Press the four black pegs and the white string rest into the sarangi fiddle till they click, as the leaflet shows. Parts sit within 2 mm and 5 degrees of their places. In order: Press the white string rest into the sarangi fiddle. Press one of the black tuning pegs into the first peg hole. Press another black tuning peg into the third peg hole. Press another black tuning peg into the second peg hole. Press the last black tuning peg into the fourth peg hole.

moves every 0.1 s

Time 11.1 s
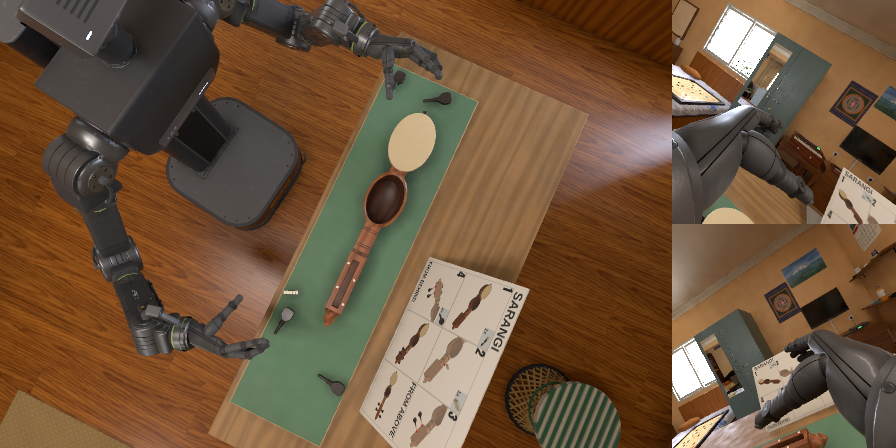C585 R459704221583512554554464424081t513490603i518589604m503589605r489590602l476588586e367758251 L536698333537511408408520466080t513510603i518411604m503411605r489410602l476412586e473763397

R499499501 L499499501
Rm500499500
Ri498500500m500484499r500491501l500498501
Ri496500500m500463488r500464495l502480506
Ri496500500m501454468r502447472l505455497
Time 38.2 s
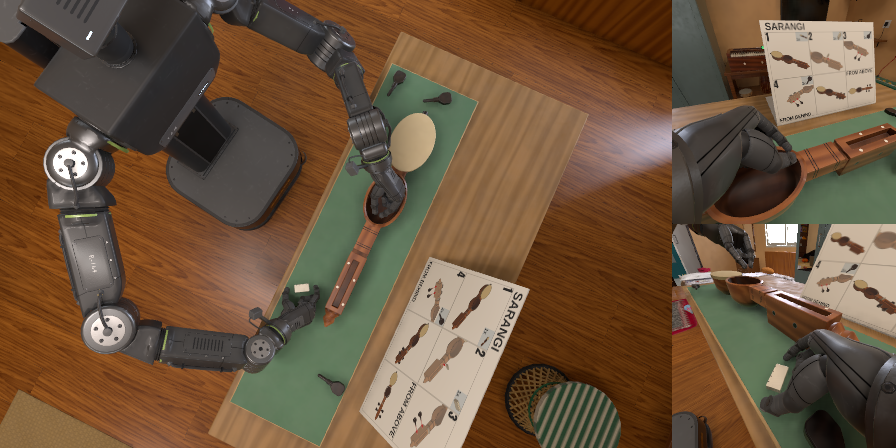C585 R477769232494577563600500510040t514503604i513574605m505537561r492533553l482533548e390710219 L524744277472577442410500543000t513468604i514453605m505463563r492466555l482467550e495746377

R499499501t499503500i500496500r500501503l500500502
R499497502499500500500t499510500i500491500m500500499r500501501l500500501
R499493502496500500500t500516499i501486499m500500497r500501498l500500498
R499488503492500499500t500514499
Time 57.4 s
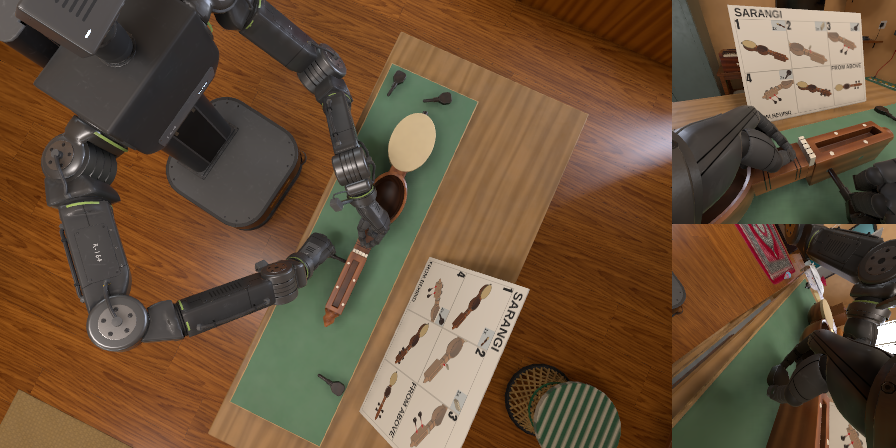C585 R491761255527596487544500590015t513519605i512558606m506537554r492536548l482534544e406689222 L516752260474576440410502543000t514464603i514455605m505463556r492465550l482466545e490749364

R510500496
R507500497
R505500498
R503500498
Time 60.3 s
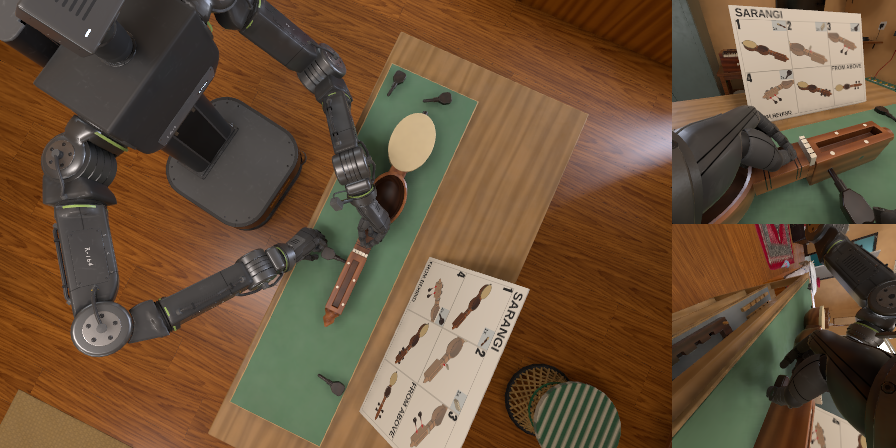C585 R488762257553581475543500590015t513520604i513558606m506537562r492534556l482533550e396693219 L516752260474576440410502543000t515464604i515455605m505463559r492466553l482466548e490750364

R501500497t500511500i500493500 Lt498500500i500502499m500500498r500499498l500500498
R506500497498500499500t500503500i501494500 Lt498501500i500502500
R509500495t500504500i500496500 Li499501500m500500499
R511500494498500501500t500503499i501495499 Lm500500501r500500501l501500501
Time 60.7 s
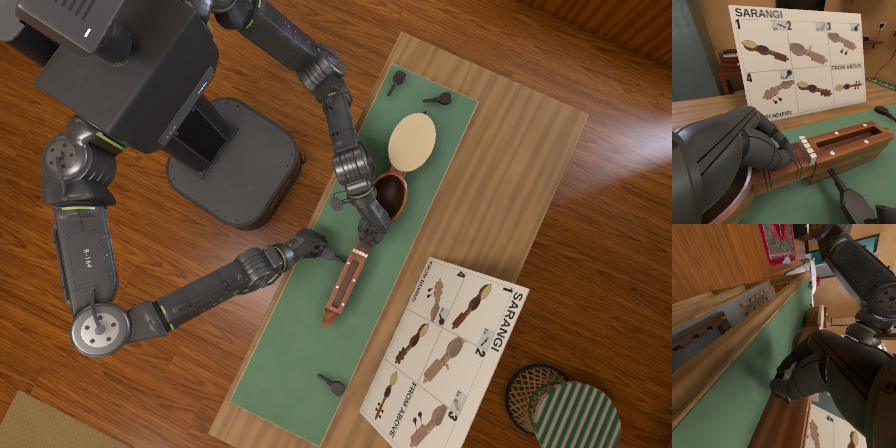C585 R489762256555579473543501590003t514528605i513550606m506537562r492534556l482533550e395695219 L516752260474576440410502543000t516465603i515455605m505463557r492465551l482466546e490749364

R513499493497500501500t500508498i501492497m500500498r500500498l501500499 Lt497502501i499500500
R515500492m500500497l501500498 Lm500500502
R515500492r500500497 Li499500500r500501501l500500501
R515502492m500500497l500500498 L497516497r500501501
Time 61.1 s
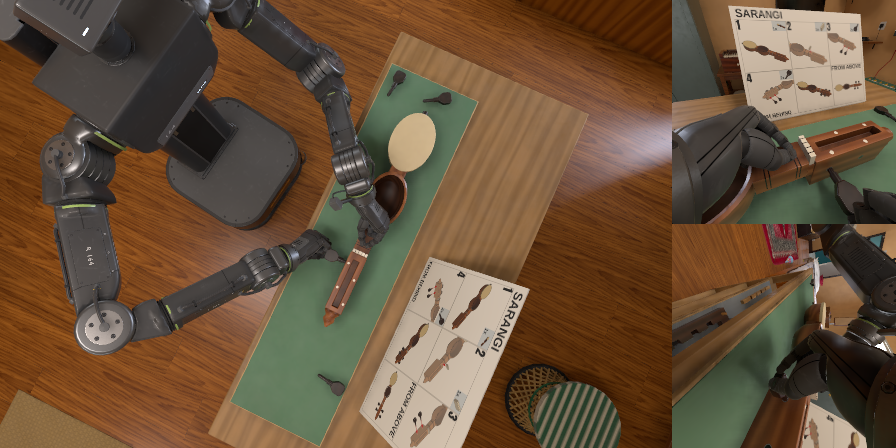C585 R492761255554579471543503590003t515528605i514550606m506537559r492534553l482533548e399693219 L516752260474576440410502543000t515464604i515454605m505463559r492466552l482466547e490749364

R512502492 Lm500500501r500500501
R509502494m500500497r500500498l500500498 Lt497503500i499500500r500500501l500501501
Lm500500501
Lm500500501
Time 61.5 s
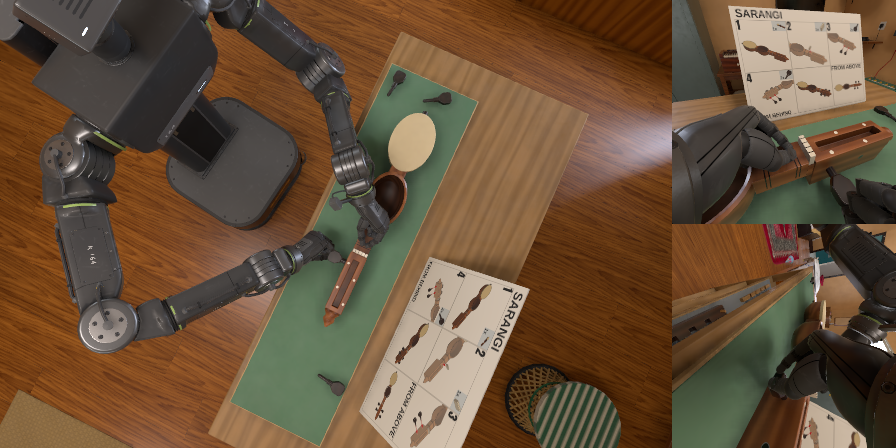C585 R493761255554579471543504590003t516528605i514550606m506537556r492534551l482533546e400693220 L516752260474576440410502543000t515465603i515453605m505463560r492466554l482467549e490749364

Rm500500499r499501498l500501499 Lt498501500i499502499
Lt498497499i500506498m500500499r500500499l500499499
Lt498495498i500508497m500500497r500500498l501500498
Ll501500498
R505501495t497506498i500493498m500500501 L498513498t499496499m500500497r500500498l500500498
R502500496t497502499i499498499m500500504r500499502l500499503 L498509499i500507498
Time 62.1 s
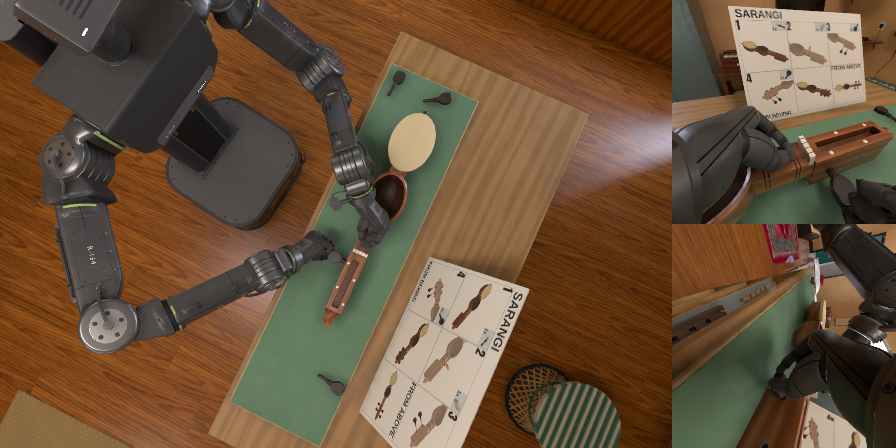C585 R493761255554579471542504590003t516528605i514550606m506537555r491535549l482534545e400693220 L516752260474576440410502543000t514463603i514454605m505463558r492466552l483467546e490749364

R499495498501502498500t497498500i499502500m500500506r501498503 L498501500502502500500t499502500i500503499m500500499l500500499
R495490499504504496500t497497500i499503500r500499505 L498492502500503498500t498514502i499491501m500500502r500500502l500500501
R493486501511509491500t497496500i499502500m500500503r500500504l500500501 L497485505497508492500t498525502i498479501m500501503r500501502l500500503
R491482502518513486500t497497499i499501499l501500501 L495479509492513486500t498526502i498476501m500501504r500500502
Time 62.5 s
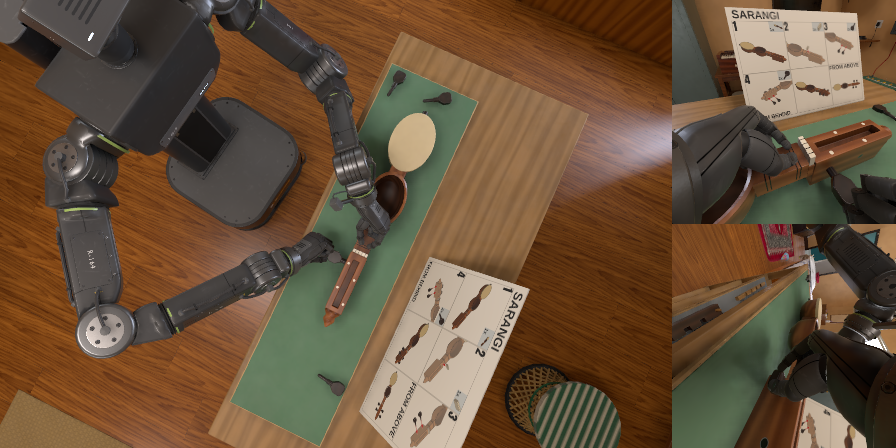C585 R493759254556578473546498589007t513525605i513554606m506537561r492533554l482533548e396695219 L516751260474577441411504545008t513475604i513445606m505464559r492467552l482467547e490749365

R489483503524517484500t499499500i499500499l501500501 L492478512489519479500t499518500r500500502l500500502
R489485501529519483500l500500501 L491482515487523474500t500508499i500494499m500499503
R490487498532521485500l500500502 L490487516486526471500t500502500r500500502l500500501
R491488496535522488500t500501500 L490491518487527469500m500499501
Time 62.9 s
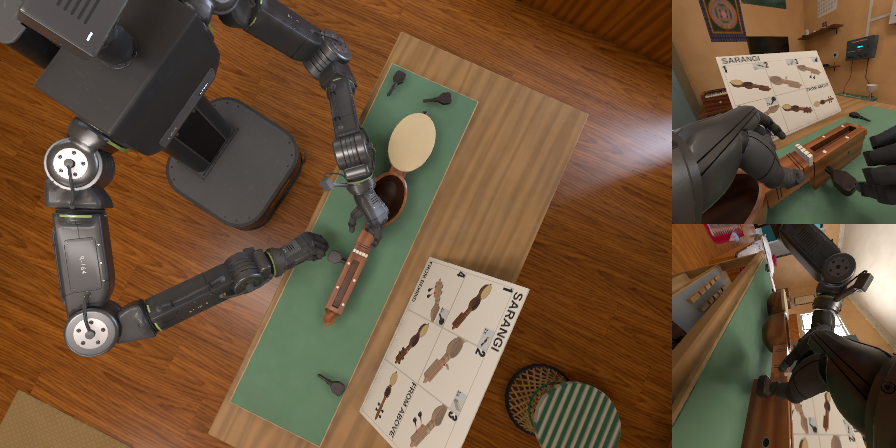C585 R490754255565575483559466573008t512524605i513554605m506537562r492534555l482533549e382711219 L514745264479575437428531562032t512492604i512430605m505464562r492467555l482467549e493749375

R491488495536522491500t500506500i500497501 L489493520488528469500
R490489495537521495500 L488495521489529468500e525468543
R490489494537521498500t501505500i501495500 L488496521490529469500
R491490494536520502500t501503499i501495499 L490498521491528470500
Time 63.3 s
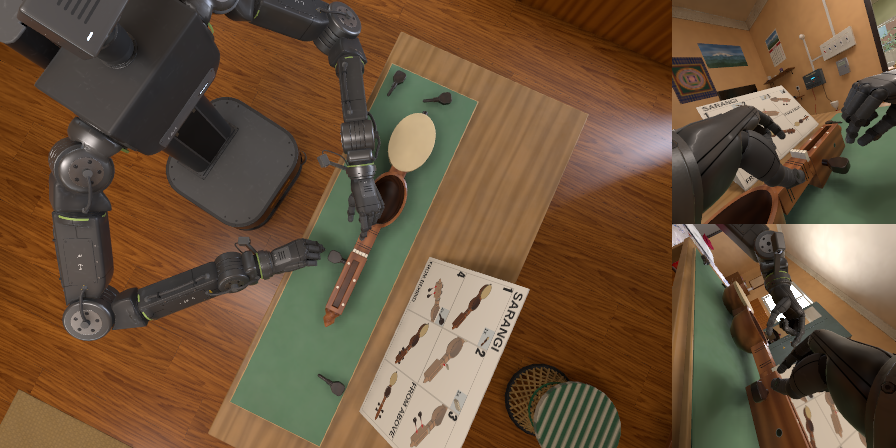C585 R488750255567574497569439539001t512530605i513551606m506537562r492534555l482533550e371727224 L510743269485573434466559573032t512491605i512430605m505463563r492467555l482467550e500741388

R492490495536519505500t500502500 L492500521493527471500e520463525
R493490496536519508500t500503499i500496499l500500499 L494500521494527471500
R493490496536519512500t501506498i501494498m500500497r500500498l501500498 L491500521494528471500
R493490496536518515500t500499500i500500501m499500500r500500501l501500500 L488499521494531470500
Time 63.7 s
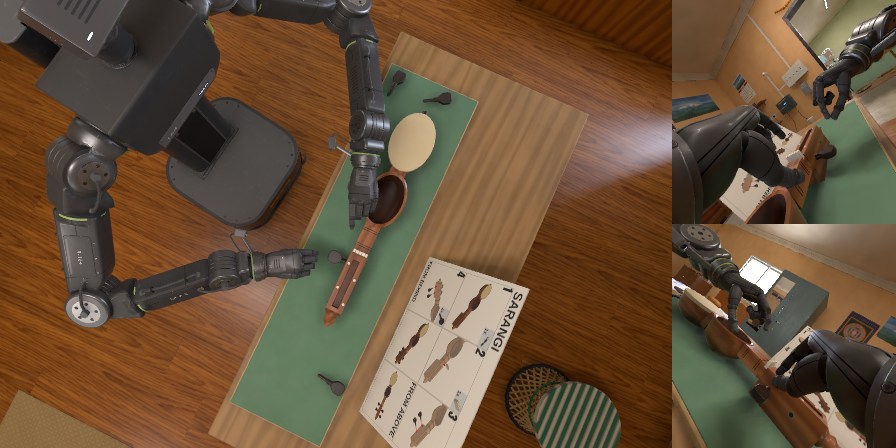C585 R485747253563577514578437499000t513534604i514545604m506537561r492534555l482533549e368735229 L508744276489574433508568573032t512491605i512430605m505463563r492467555l482467550e504733394

R493490496535518518500t500502500i500499500r500501500 L487500521495532470500
R494490497534517520500t500504499i500496499m500500499r500501498l500500498 L487500520497533470500
R495490497532516523500t500498500i500501500m500500501r500500501l500500501 L488501520498534471500
R495490497530515525500t500497501r500499501l500500501 L488501521499534471500
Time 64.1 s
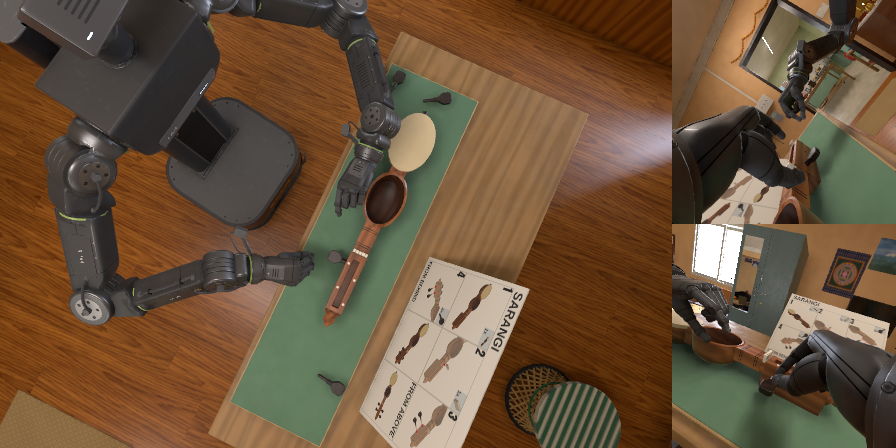C585 R483744253551580533585461463000t513534604i514545605m505537561r492534554l482533549e370737230 L504744282490574434553560560032t512491605i512430605m505463563r492467555l482467550e502736394

R495491498527512525500e521489492 L488502521500535472500e509487488
R496492498522510522500 L488502521501536473500
R496494499515507516500 L488502521503536474500e514477485
R498496500509504510500 L488501520504537476500e518468485
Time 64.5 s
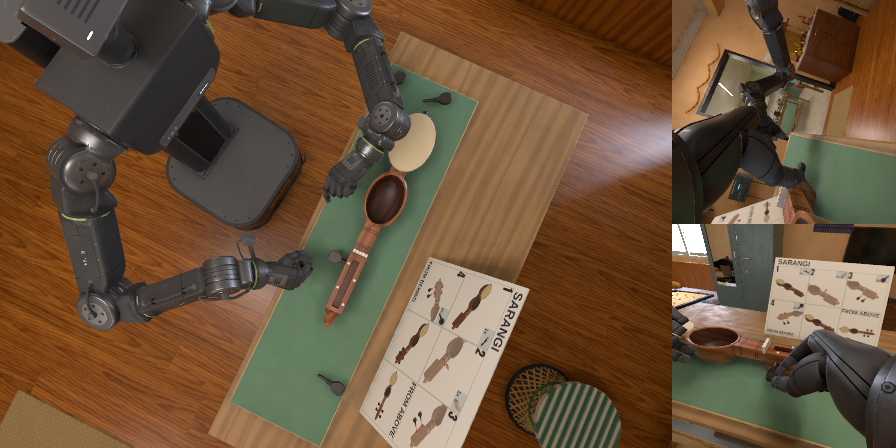C585 R481742252536579549584494447000t513531605i514546605m505537562r492534555l482533550e376734227 L501745288489577438586539533032t512491605i512430605m505463563r492467555l482467550e505732390

L489501521504538477500e520460485
L489501521505539478500e520455483
L489500521505540480500e519446482
L488499520505540482500e518433480
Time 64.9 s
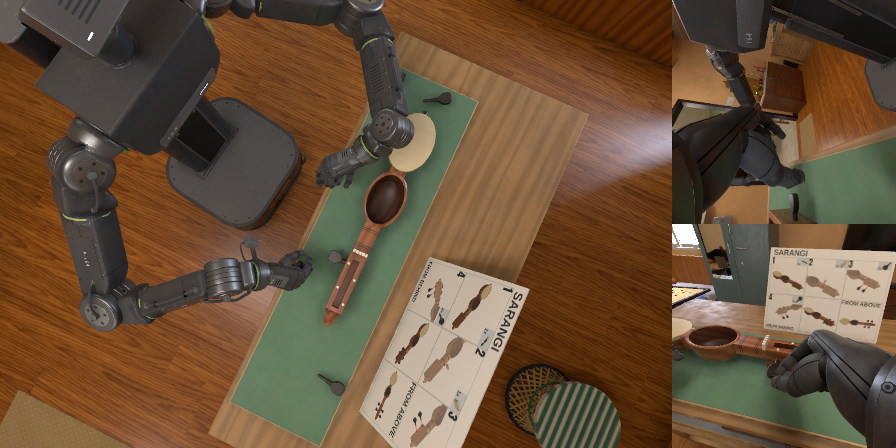C585 R481741252534579552584500445000t513531605i514546605m505537562r492534555l482533550e377733227 L497746295485583446599516496032t512491605i512430605m505463563r492467555l482467550e511719386

L490499519505538484500e515422476
R499500500e502502501 L492499518505534487500e509423475
Re500499500 L496498515504526491500e503437478
L498498511503517494500e500458483
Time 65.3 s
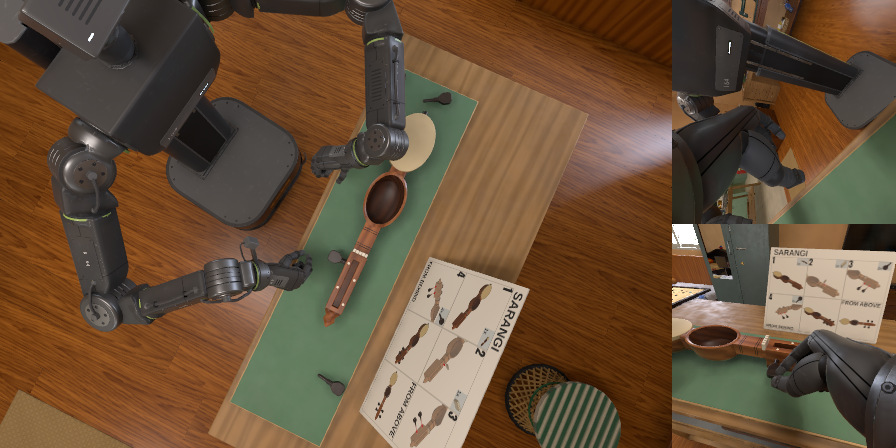C585 R481741252534579552584500445000t513531605i514546605m505537562r492534555l482533550e377734227 L493746300479588457591502459032t512491605i512430605m505463563r492467555l482467550e514697379

Le499475489
hold
L500499502501502499500
hold
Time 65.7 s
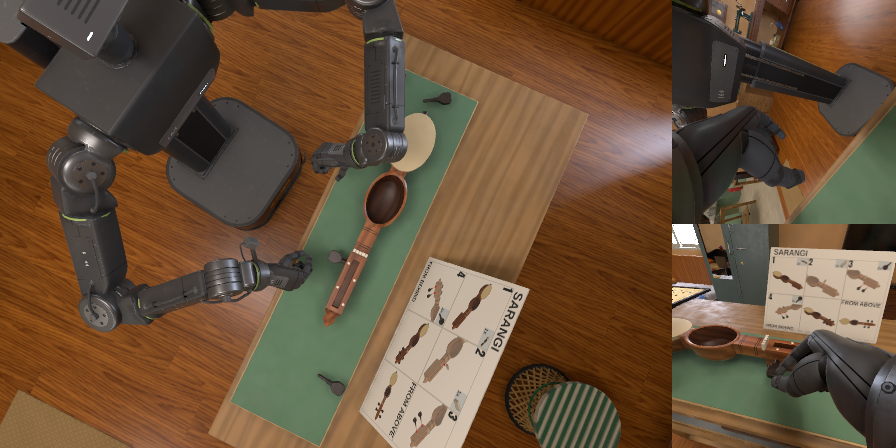C585 R481742252534579552584500445000t513531605i514546605m505537562r492534555l482533550e377733227 L494746302478589460588500452032t512491605i512430605m505463563r492467555l482467550e514691377

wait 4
R499499502
hold
L499500501
hold
hold
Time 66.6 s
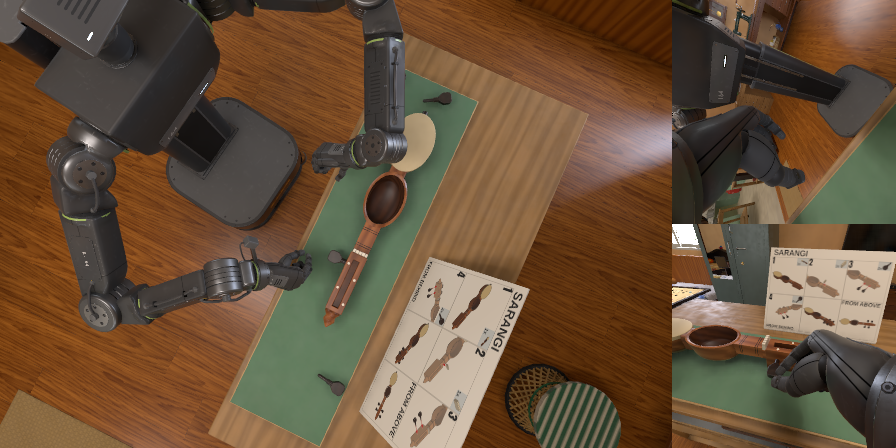C585 R481741252534579552584500445000t513531605i514546605m505537562r492534555l482533550e377733227 L494746302478589460588500452032t512491605i512430605m505463563r492467555l482467550e514690377

B500502500
B500510499
B501521498
B501532497
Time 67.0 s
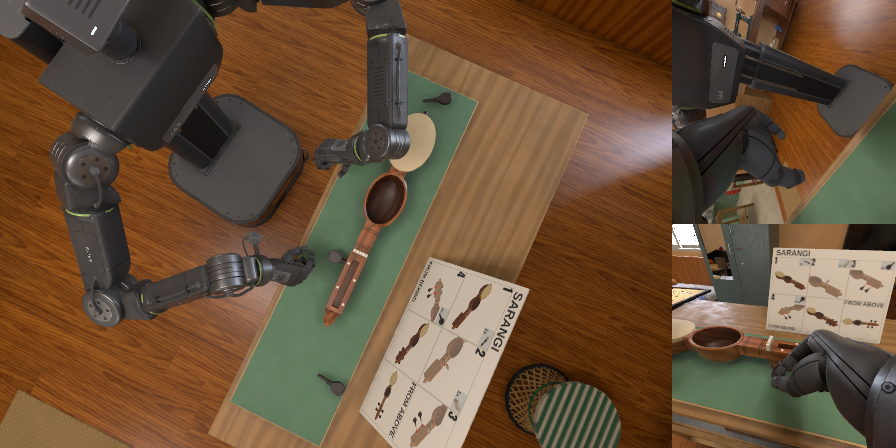C585 R484741256534578552583500445000t513531605i514546605m505537562r492534555l482533550e379733230 L496746305478589461587500451032t512491605i512430605m505463563r492467555l482467550e517691380

B501542497
B502551497
B502558496
B502563495
